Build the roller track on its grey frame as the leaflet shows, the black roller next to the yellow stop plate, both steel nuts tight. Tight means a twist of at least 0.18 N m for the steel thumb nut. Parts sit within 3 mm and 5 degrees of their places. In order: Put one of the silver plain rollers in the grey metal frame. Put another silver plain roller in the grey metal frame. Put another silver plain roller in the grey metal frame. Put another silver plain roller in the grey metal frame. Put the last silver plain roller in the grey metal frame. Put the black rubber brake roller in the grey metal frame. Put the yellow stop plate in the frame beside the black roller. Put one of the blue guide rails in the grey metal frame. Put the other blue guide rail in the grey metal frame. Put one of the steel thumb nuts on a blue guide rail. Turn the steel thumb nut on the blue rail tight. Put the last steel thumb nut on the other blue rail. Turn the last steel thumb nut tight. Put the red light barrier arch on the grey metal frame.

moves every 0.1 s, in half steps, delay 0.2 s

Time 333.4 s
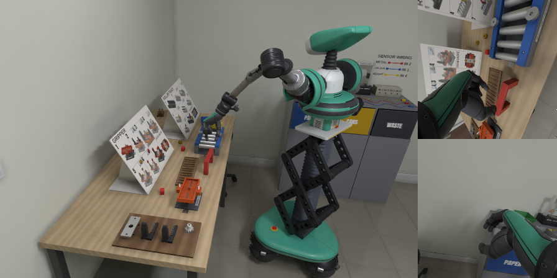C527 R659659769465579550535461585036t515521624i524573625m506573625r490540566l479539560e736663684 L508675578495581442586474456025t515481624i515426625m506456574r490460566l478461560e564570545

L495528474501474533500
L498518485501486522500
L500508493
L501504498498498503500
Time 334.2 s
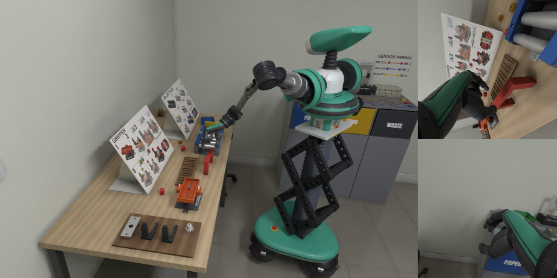C527 R659659769465579550535461585036t515521624i524573625m506573625r490540566l479539560e736663684 L506682571486579440597500477025t515481624i515426625m506456574r490460566l478461560e560579543

L501506498
L500514496500498500500
L501524494
L501530494
L502532497500498500500
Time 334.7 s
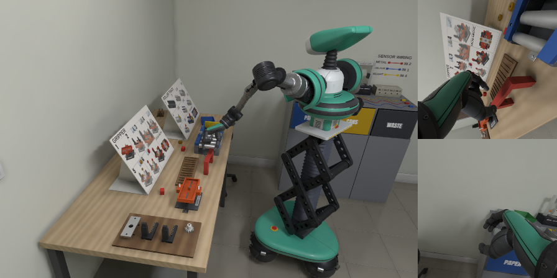C527 R659659769465579550535461585036t515521624i524573625m506573625r490540566l479539560e736663684 L506684571486579440597500478025t515481624i515426625m506456574r490460566l478461560e559581543

L501530498
L501524498
L501518498
L500508500
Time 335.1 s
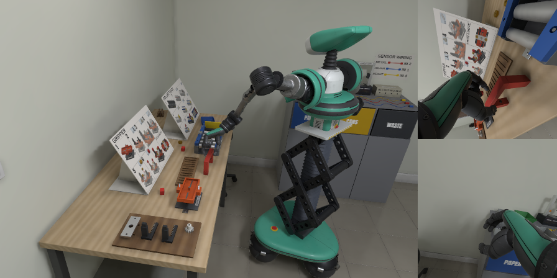C527 R659659769465579550535461585036t515521624i524573625m506573625r490540566l479539560e736663684 L506690570487579439598500479025t515481624i515426625m506456574r490460566l478461560e557587542

hold
hold
Lt500497500i500503500
L500500500t500491500i500508500
Lt500488500i500512500
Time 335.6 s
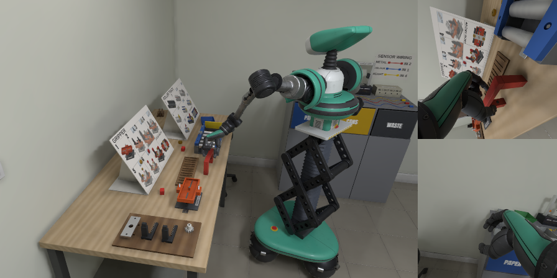C527 R659659769465579550535461585036t515521624i524573625m506573625r490540566l479539560e736663684 L506692570487579440598500479024t515481624i515426625m506456574r490460566l478461560e557588542

Lt500489500i500511500
Lt500496499i500505499
Lt501491497i502510497m500500497r500500497l500500498
Lt502484495i503516494l501500497
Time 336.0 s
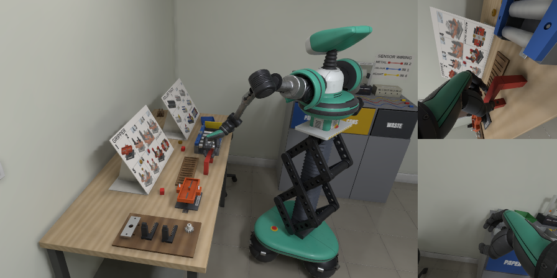C527 R659659769465579550535461585036t515521624i524573625m506573625r490540566l479539560e736663684 L506692570487579440598500479009t515470625i515436626m506456574r490460566l478461560e557588542

Lm500500497r500500497
Li502515495m500500497r500500497l501499497
Lt501484495i502515495m500500497r500500497
Lm500500497r500500497l501500498
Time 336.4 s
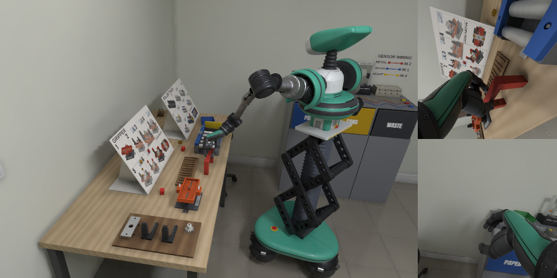C527 R659659769465579550535461585036t515521624i524573625m506573625r490540566l479539560e736663684 L506692570487579440598500479007t515469624i516438625m506456571r490460563l479461556e557588542

Lm500500497r500500497l500500498
hold
Lm500500497r500499497l500500498
L499490502
L498474503498502499500m500500497l500499498
L495450513495508497500
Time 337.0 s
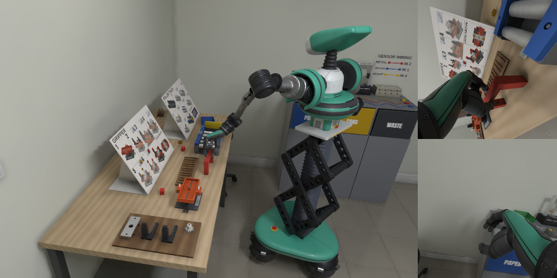C527 R659659769465579550535461585036t515521624i524573625m506573625r490540566l479539560e736663684 L506692570487579440598500479007t515469624i516438625m506456566r490459558l479460553e557587542

L490426524490514494500m500499498r499499499
L485412537486522492500e520440514
L481406552485528491500
L482412566487532490500t502485495r500498499l500499500
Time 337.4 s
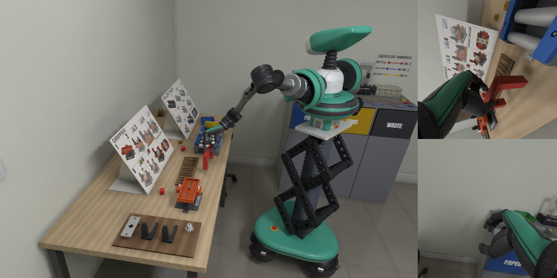C527 R659659769465579550535461585036t515521624i524573625m506573625r490540566l479539560e736663684 L505681573485576437596496472008t515469624i516438625m507456563r490459557l478459551e560578543

L486418578490534489500
L492432584494538490500
L497446587499538490500
L502460590502540489500
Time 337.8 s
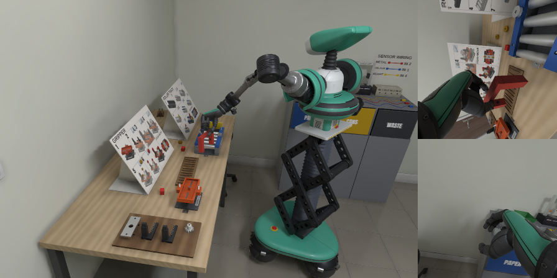C527 R659659769465579550535461585036t515521624i524573625m506573625r490540566l479539560e736663684 L501664586475572435587487452008t516469624i516438625m507455563r490457556l478458551e563571546

L507472590503540490500e493500508
L511482591505540491500e490504508
L513488587507540492500
L515494584509540493500
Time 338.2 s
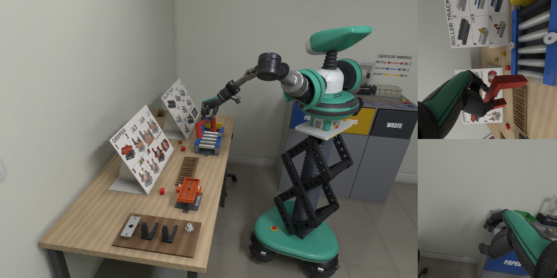C527 R659659769465579550535461585036t515521624i524573625m506573625r490540566l479539560e736663684 L501657605464575444570482430008t516469624i516438625m507455563r490457556l478458551e562571547

L516498582510540494500
L517504580509540496500
L517508577509540496500
L519512574508540498500
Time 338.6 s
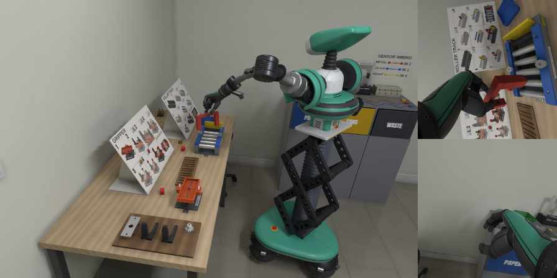C527 R659659769465579550535461585036t515521624i524573625m506573625r490540566l479539560e736663684 L503656622453579460547484413008t516469624i516438625m507455563r490457556l478458551e559575548

L521518571510540499500
L522522569512540500500e480526514
L519526565512540500500
L520532561512538503500
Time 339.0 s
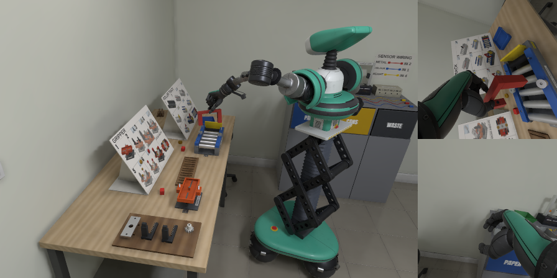C527 R659659769465579550535461585036t515521624i524573625m506573625r490540566l479539560e736663684 L507658638446581478521488403008t516469624i516438625m507455563r490457556l478458551e554580550

L520538556513538505500
L517536545513534505500
L511532532509526505500
L509522520507518504500
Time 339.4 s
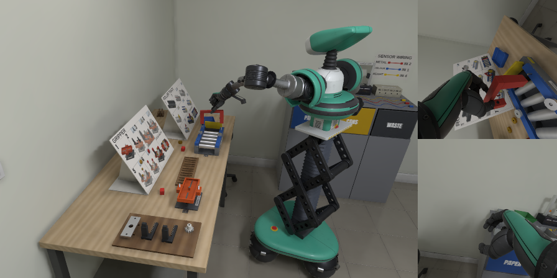C527 R659659769465579550535461585036t515521624i524573625m506573625r490540566l479539560e736663684 L510665651441580499495496400008t516469624i516438625m507455563r490457556l478458551e550587553

L506512510
hold
L500502500501500498500
hold
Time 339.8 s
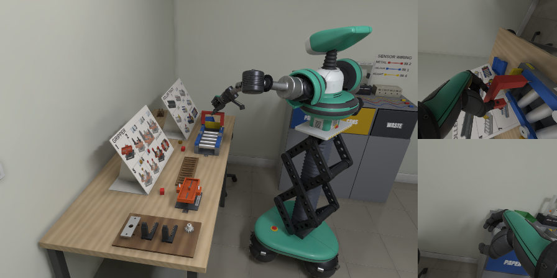C527 R659659769465579550535461585036t515521624i524573625m506573625r490540566l479539560e736663684 L512668655439579509485499401008t516469624i516438625m507455563r490457556l478458551e549590553

hold
hold
L501500498
L499502497
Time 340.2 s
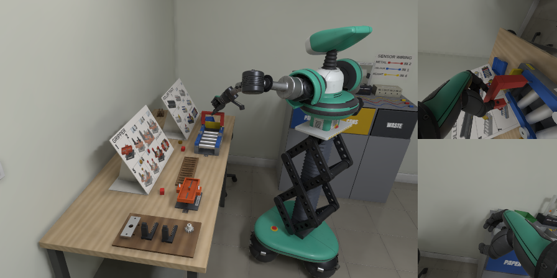C527 R659659769465579550535461585036t515521624i524573625m506573625r490540566l479539560e736663684 L512669655440579509485500401008t516469624i516438625m507455563r490457556l478458551e549590553

L498506496500502500500
L499508495
L499508495
L499504497502500501500
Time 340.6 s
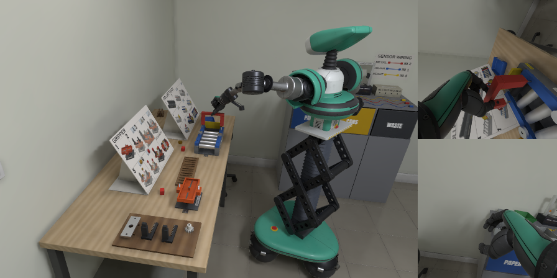C527 R659659769465579550535461585036t515521624i524573625m506573625r490540566l479539560e736663684 L511670654440579510484500401008t516469624i516438625m507455563r490457556l478458551e549591553

L498502499
hold
L501500498
hold
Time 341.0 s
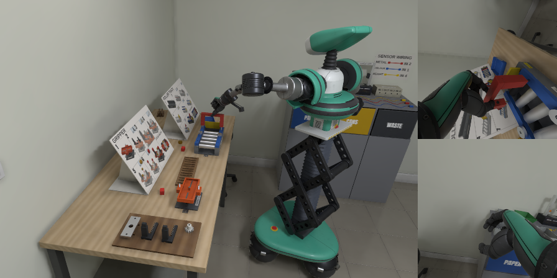C527 R659659769465579550535461585036t515521624i524573625m506573625r490540566l479539560e736663684 L511671654439579510484500401008t516469624i516438625m507455563r490457556l478458551e549592552

hold
hold
L500502500
L500504500
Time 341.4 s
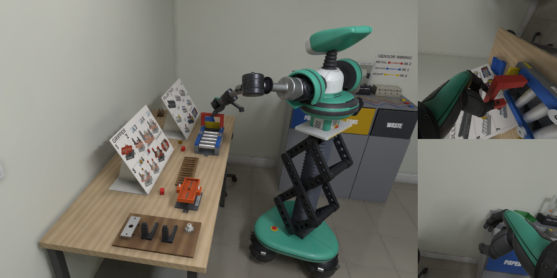C527 R659659769465579550535461585036t515521624i524573625m506573625r490540566l479539560e736663684 L511671654439579510484501401008t516469624i516438625m507455563r490457556l478458551e550592552

L502508501
L502510501
L500510500
L500506500
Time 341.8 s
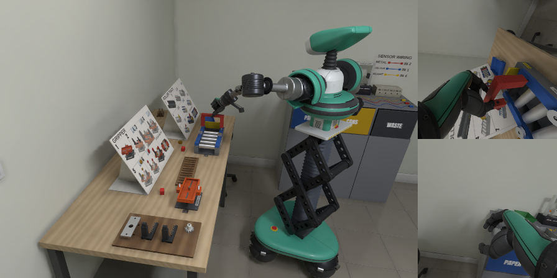C527 R659659769465579550535461585036t515521624i524573625m506573625r490540566l479539560e736663684 L511672654439579510484500401008t516469624i516438625m507455563r490457556l478458551e549593552

hold
L500500500
hold
hold
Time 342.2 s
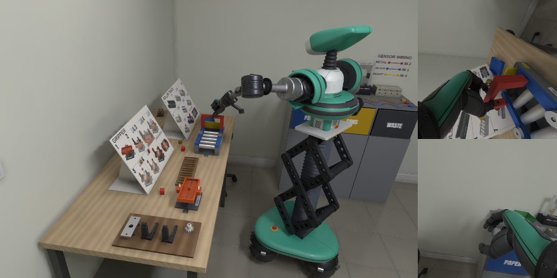C527 R659659769465579550535461585036t515521624i524573625m506573625r490540566l479539560e736663684 L511673654439579510484500401008t516469624i516438625m507455563r490457556l478458551e549594552

hold
L502504501
L502510501
L500514500
L498512499
L500508500
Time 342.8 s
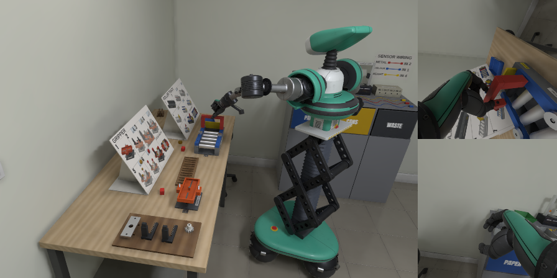C527 R659659769465579550535461585036t515521624i524573625m506573625r490540566l479539560e736663684 L511675654439579510484500401008t516469624i516438625m507455563r490457556l478458551e549595553

hold
hold
hold
hold
Lt501492498i501508498
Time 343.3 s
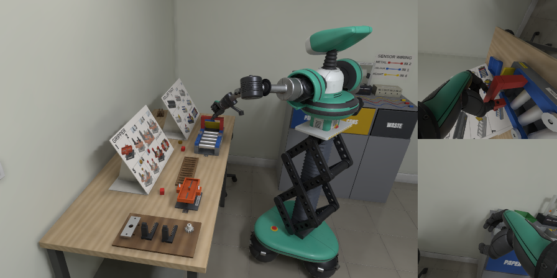C527 R659659769465579550535461585036t515521624i524573625m506573625r490540566l479539560e736663684 L511676654439579510484501401009t516470624i516437625m507455563r490457556l478458551e548596553

Lt501500500i500501500
Lt500501500i500499500
Lt500501500i500498500
Lt500502500i500498500
Lt500502500i500497500
L500500500t500507500i500494500m500501504r500502504l501502502
Li500494500m500501506r500501503l500501503
Li499495500m500500507r500502507l501502506
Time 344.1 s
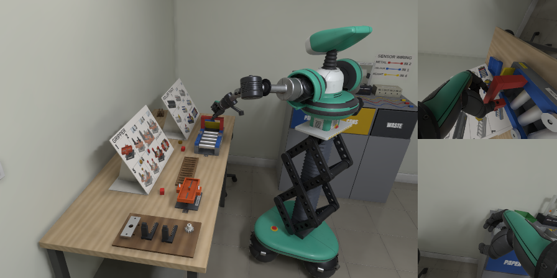C527 R659659769465579550535461585036t515521624i524573625m506573625r490540566l479539560e736663684 L511676654439579510484500401015t515474624i516433625m507455563r490457556l478459552e548596553

Li499498500m500500506r500500504
L501492498m500500505r500500504l500500503
L501480498m500501504r500500502l500500502
L505464496498502499500m500500502r500500502l500500502
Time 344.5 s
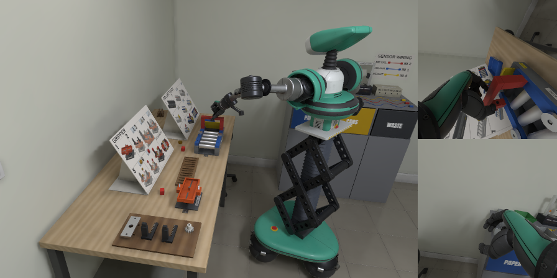C527 R659659769465579550535461585036t515521624i524573625m506573625r490540566l479539560e736663684 L511676654439579510484500401021t515478624i515428625m507456572r490459563l479461557e548596553

L514450492
L527440486496502500500m500500501r500501501
L539436477496500500500r500501501
L546434469e541424478
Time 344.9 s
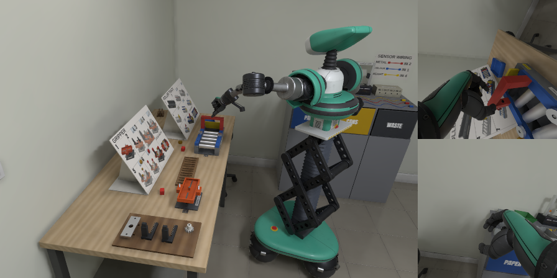C527 R658659769465579550535461585036t515521624i524573625m506573625r490540566l479539560e736663684 L514667652440579510483500401021t515478624i515428625m507457574r490459565l478461559e551590550

L548436466500498500500e550422474
L543444467r500500501e550436474
L534460471502498501500e544456477
L521476480502498501500
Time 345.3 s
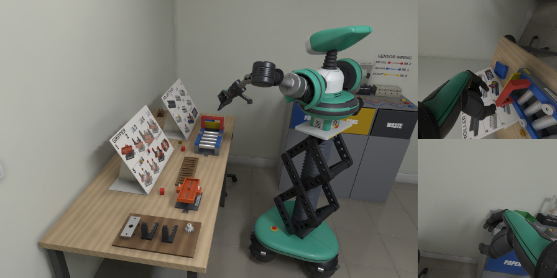C527 R659659769465579550535461585036t515521624i524573625m506573625r490540566l479539560e736663684 L523654646440579510483499401021t515478624i515428625m507457574r490460566l478461559e560576545

L510490492
L503496499
hold
hold
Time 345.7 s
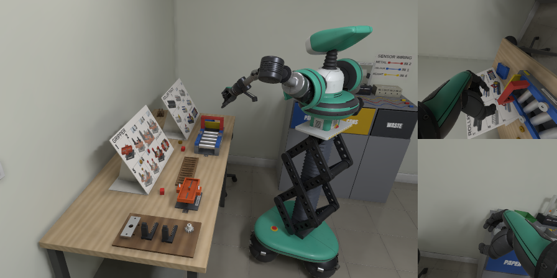C527 R659659769465579550535461585036t515521624i524573625m506573625r490540566l479539560e736663684 L526651644439579510484500401021t515478624i515428625m507457574r490460566l478461559e564573543

hold
hold
hold
hold
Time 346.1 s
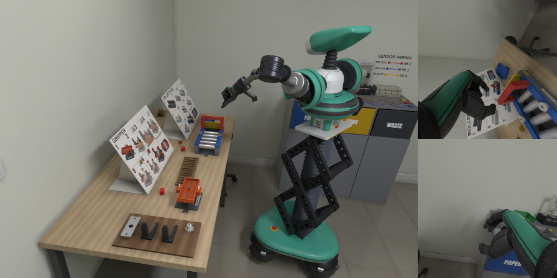C527 R659659769465579550535461585036t515521624i524573625m506573625r490540566l479539560e736663684 L526651644439579510484500401021t515478624i515428625m507457574r490460566l478461559e564572543

L500500500
hold
hold
hold
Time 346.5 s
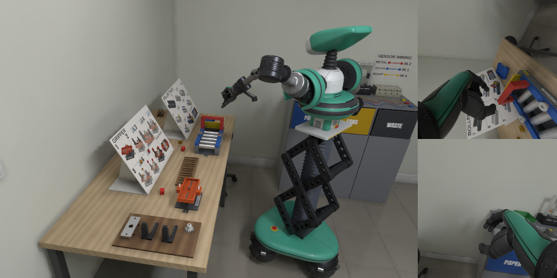C527 R659659769465579550535461585036t515521624i524573625m506573625r490540566l479539560e736663684 L526651644439579510484500401021t515478624i515428625m507457574r490460566l478461559e564572543

done
